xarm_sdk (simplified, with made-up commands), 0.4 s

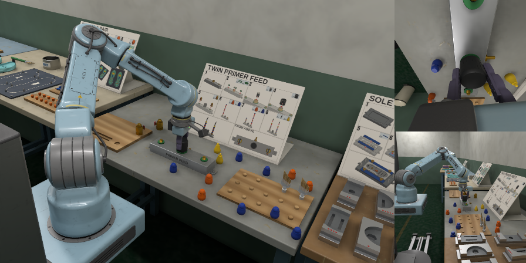R 483 -5 68, 0 1 -100, 98 18 0, 39. Base. Camera -341 -562 662, 76 45 -47, 54 -84 7
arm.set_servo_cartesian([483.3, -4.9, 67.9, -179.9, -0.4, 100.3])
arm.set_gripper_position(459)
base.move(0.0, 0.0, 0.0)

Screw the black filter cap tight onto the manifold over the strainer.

arm.set_servo_cartesian([487.7, -1.4, 68.9, -180.0, -0.2, 92.9])
arm.set_gripper_position(347)
